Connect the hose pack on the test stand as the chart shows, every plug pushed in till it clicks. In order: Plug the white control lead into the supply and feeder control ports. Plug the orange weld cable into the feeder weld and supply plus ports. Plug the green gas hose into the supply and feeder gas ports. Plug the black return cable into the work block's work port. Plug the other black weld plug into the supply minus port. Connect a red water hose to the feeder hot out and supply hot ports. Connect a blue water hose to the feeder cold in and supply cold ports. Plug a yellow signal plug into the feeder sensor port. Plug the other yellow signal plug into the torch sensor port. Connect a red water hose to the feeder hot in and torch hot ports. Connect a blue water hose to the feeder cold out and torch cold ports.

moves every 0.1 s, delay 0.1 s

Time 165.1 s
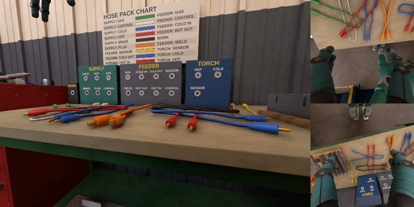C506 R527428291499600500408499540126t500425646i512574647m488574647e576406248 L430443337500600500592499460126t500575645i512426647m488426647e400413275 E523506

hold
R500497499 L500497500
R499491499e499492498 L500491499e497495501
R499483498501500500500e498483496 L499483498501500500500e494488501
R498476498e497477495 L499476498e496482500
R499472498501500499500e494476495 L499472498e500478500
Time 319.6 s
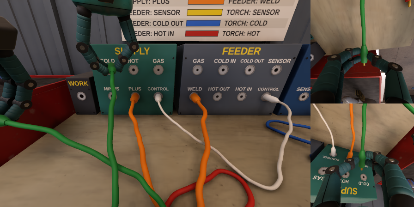C522 R477503313488596527409500459010t500486644i512514646m488513646e556437282 L441518286482598510474505404011t500518643i512489645m488491646e382447259 E500523

R500468500498500499500 L500447500498499503500
R499466501498500499500 L500445500498500503500e506477494
R501468500498500500500 L502446501498501503500e509475495
R509469501498501500500 L510450505499505502500
R518470503498503501500 L520456511501510502500t500475488i500521490m500522488
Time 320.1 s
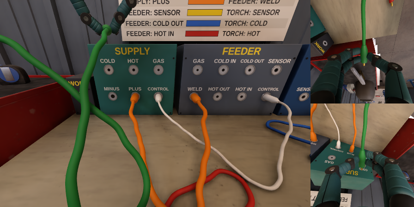C522 R478485313488596524409499459010t500486644i512514646m488513646e556430279 L442488286477597508473502404011t500518643i512489645m488491646e385434255 E500523

R531480506498505502500e527492495 L532471519502517501500t500481492i500516492m500518491
R539488508498506503500e536495495 L541483524503524500500t500482493i500515493m500517492
R541493508498507504500e540500495 L542492525503529498500
R539496507499507504500e538502494 L539496524504531497500
R534497506499507504500e534502493 L534497522504532497500t500480491i500516492m500518491
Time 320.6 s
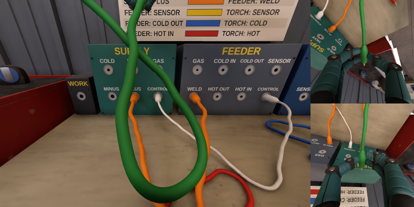C522 R496477316486596523405493469010t500486644i512514646m488513646e571426276 L461476297484596521437506423011t500519643i512489645m488491646e397428264 E500523

R531499505498508504500e531503492 L531499519503532496500t500477489i500519491m500520490
R531503505498508504500 L530503519502532496500i500518491m500519490
R531504506498507504500 L531504520502532495500t500481492i500515493m500516492
R534514506497507504500 L533514522501531495500t500480491i500516492m500517491
R535521506496507504500t500521490i500482492 L535522524499529495500t500477489i500519491m500520490
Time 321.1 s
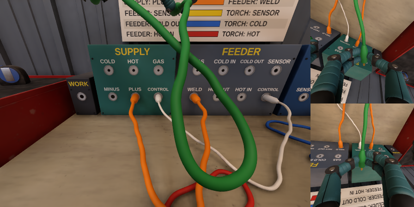C522 R513478319481596522403485483010t500486644i512514646m488513646e588429272 L479478309507596528405515472011t500519643i512489645m488491646e404433271 E500523

R534530507496505503500 L535531523497523496500t500480491i500516492m500517491
R532536507495503502500e523517495 L532538521496517497500t500477489i500519491m500520490e522523519
R529540505495501501500e519517496 L529542519496512498500t500474486i500521489m500522488
R525542505495500500500e514519499 L527543518496508499500t500472485i500522488m500523487
R520540510495500500500 L523541520496506499500i500524488m500524487
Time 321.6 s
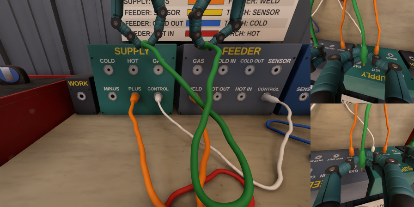C522 R530496322478596516403479491010t500486644i512514646m488513646e602438269 L497496320521596517402520504011t500518643i512489645m488491646e414445281 E500523

R514534515496500500500 L518535522497504500500
R507525517 L512526521498502500500
R501515517 L507516518
R498507511 L502507511t500474487i500522488m500523488
Lt500479491i500518491m500518491
